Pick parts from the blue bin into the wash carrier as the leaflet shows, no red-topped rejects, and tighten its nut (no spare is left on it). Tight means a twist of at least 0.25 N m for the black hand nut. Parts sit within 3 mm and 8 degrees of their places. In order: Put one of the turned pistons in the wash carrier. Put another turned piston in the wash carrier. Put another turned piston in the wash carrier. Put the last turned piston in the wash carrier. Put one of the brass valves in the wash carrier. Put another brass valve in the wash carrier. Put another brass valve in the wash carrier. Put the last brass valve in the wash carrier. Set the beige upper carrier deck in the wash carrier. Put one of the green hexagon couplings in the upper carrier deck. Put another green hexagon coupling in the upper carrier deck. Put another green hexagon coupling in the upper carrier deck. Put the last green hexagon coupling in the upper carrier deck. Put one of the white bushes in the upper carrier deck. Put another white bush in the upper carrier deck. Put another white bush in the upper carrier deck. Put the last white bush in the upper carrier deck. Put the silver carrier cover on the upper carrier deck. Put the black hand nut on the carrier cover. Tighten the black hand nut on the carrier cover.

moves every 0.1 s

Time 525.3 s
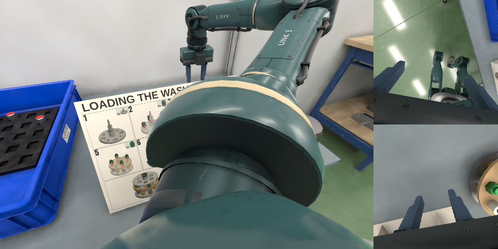C542 R510579400501600500595499530046e558513343 L407520201500600500530500595110e439485137 E428542

hold
hold
hold
B501500501
B506502506
B516507517
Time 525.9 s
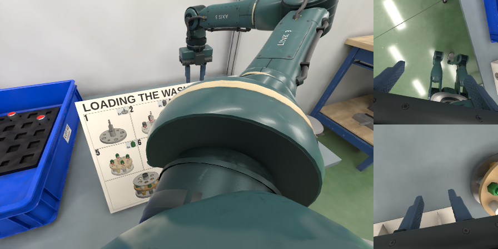C542 R509579400500600500595500530046e557513343 L407519201500600500530500595110e439485137 E428542

R498500500 B527512529
B537516540
B545520549
B551523556
B555525561
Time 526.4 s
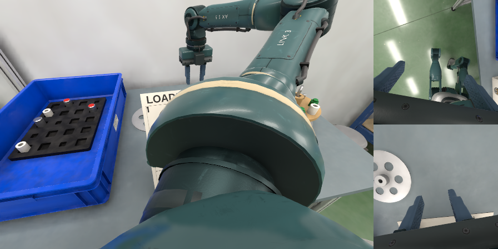C542 R509579400500600500595500530046e557513343 L407520201500600500530500595110e439485136 E428542

B558526564
B558527564
B556526562
B552524558
B546521551
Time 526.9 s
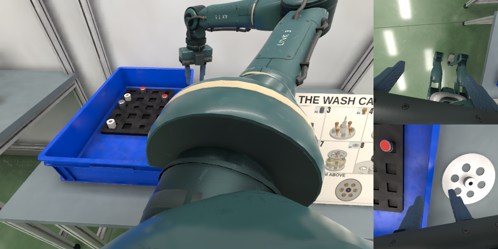C542 R509579400501600500595499530046e558513343 L407520201500600501530499595110e440485137 E428542

B539517543
B530513534
B520508522
B509504510
hold
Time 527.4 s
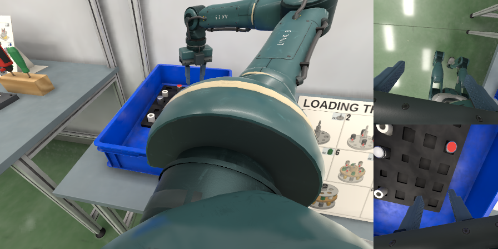C542 R509579400501600500595499530046e558513343 L407520201500600501530499595110e440485137 E428542

hold
hold
hold
hold
hold
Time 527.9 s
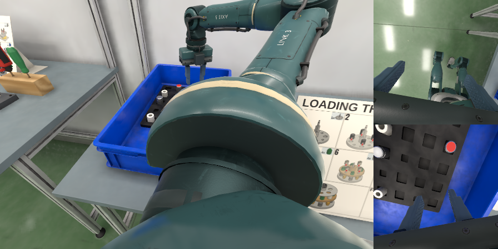C542 R509579400501600500595499530046e558513343 L407520201500600500530500595110e439485137 E428542

R492502497500496500500
R481504494500492500500
R466507490500486500500
R453509487500480500500
R444511484500477500500
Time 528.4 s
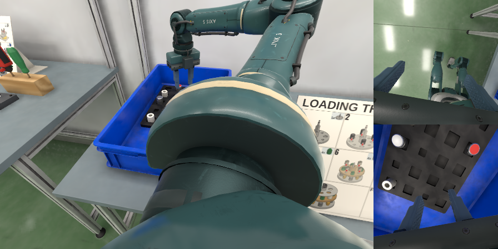C542 R495581396500600500587500549046e553517348 L407520201500600500530500595110e439485137 E428542

R441513483500476500500
R443517483500476500500
R449522485500478500500
R462529489500484500500
R476534493500490500500
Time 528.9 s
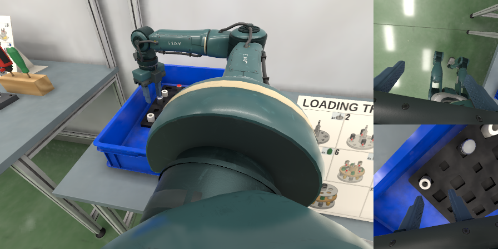C542 R467593387501600500560499580046e537535359 L407520201500600500530500595110e439485137 E428542

R488530496500495501500
R496523499500498501500
R499513500
hold
hold
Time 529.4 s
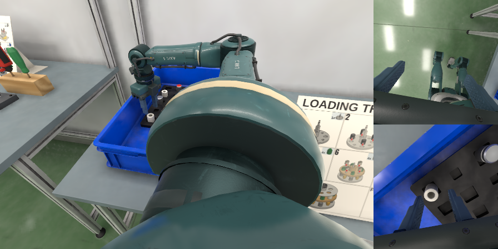C542 R464603386500600500556500583046e534539360 L407520201500600500530500595110e439485137 E428542

hold
hold
hold
R502500500
hold
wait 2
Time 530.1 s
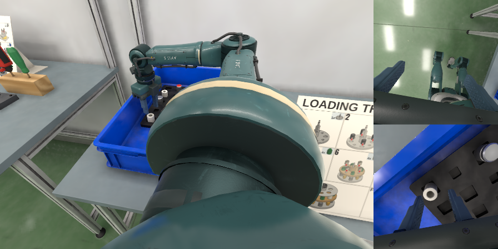C542 R465603386500600500556500583046e534538360 L407520201500600500530500595110e439485137 E428542

R498503496
R496507492499500500500
R496513493
R498517496
R500517498
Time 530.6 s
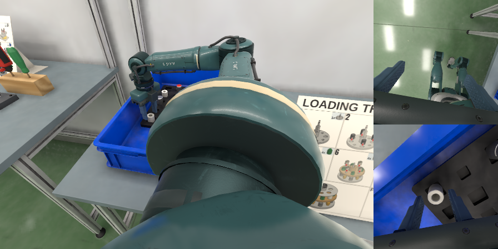C542 R463609384501600499556500583046e533540360 L407520201500600500530500595110e439485137 E428542

R500514499500500500460
R500508500500500500460
R500502501500500500460
R500500500500500500466
hold
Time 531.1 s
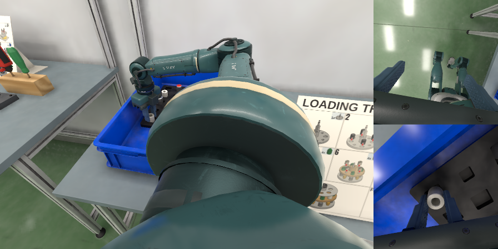C542 R463612384501600499556500583028e533541360 L407520201500600500530500595110e439485137 E428542

hold
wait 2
R501490501
R503479501
R511465503500502500500
R521457505500504500500
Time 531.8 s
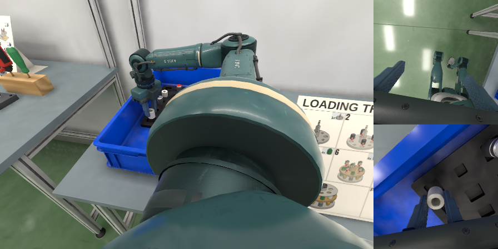C542 R465603384500600499557500582028e535536360 L407520201500600500530500595110e439485137 E428542

R536459510500507500500e527464487
R550466513500510499500
R558472515499512499500
R559475515499512500500
R559476516500512500500
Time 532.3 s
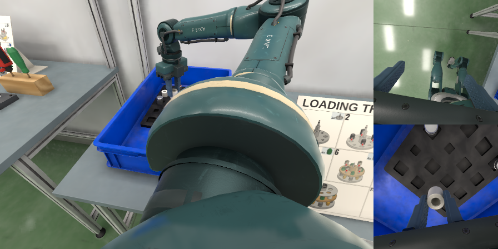C542 R492585391500600499572501570028e552516348 L407520201500600500530500595110e439485137 E428542

R559477516500512499500
R557478515500511499500e521488478
R553479514500510499500
R540484510500508499500
R526490507500505500500
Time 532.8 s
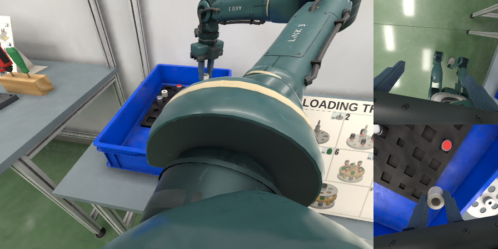C542 R520573399500600499584501554028e562508337 L407520201500600500530500595110e439485137 E428542

R513495504
R504498501500501499500
hold
hold
B499500499
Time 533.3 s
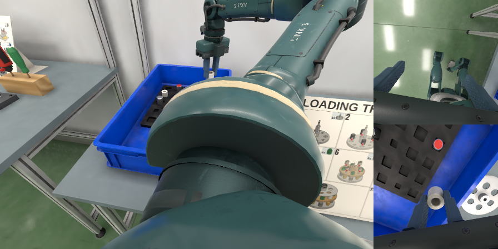C542 R524572399501600499585500552028e563508336 L407520201500600500530500595110e439485137 E428542

B494498493
B484494483
R501501500500500501500 B472490471
B462487459
B453486449
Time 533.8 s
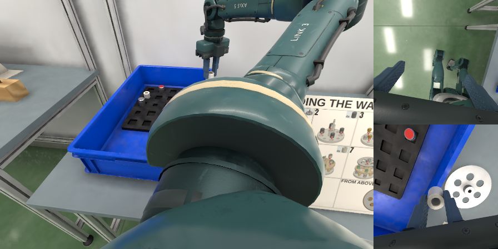C542 R524572399500600499585500552028e563508336 L407520201500600500531500595110e439485137 E428542

B446484442
R501499500 B441482437
B439482435
B439482434
B441482436
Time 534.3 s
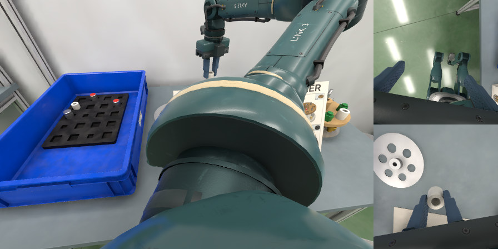C542 R523572399500600499585501552028e563508336 L407520201500600500530500595110e439485137 E428542

B446484441
B453486448
B461488457
B470490467
B481493479
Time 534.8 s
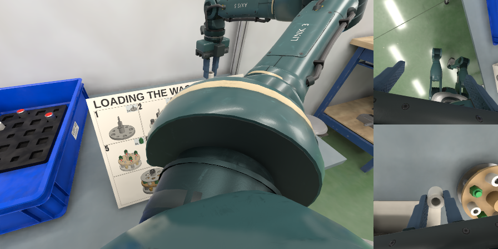C542 R523572400500600499585501553028e562508336 L407519201500600500530500595110e439485137 E428542

B492497491
hold
hold
hold
hold
